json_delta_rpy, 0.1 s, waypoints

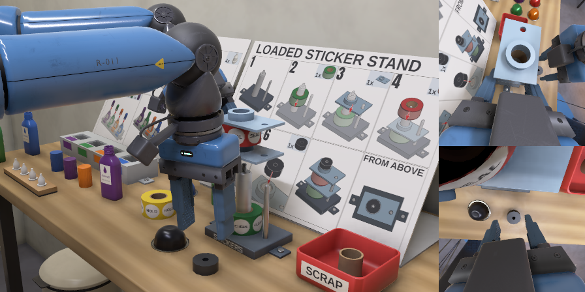R 521 -98 64, 8 2 -100, 62 -79 3, 52. L 590 0 137, 27 -61 -74, -92 -40 0, 57. Camera 332 -673 357, 33 90 -29, 94 -34 0

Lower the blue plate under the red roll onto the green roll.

{"right": {"position": {"x": -5.3, "y": -8.8, "z": -2.0}, "rotation": {"roll": -1.0, "pitch": 4.2, "yaw": 5.5}}, "left": {"position": {"x": 1.7, "y": -7.0, "z": -22.0}, "rotation": {"roll": 0.0, "pitch": 0.2, "yaw": -0.4}, "grip": 0.52}}
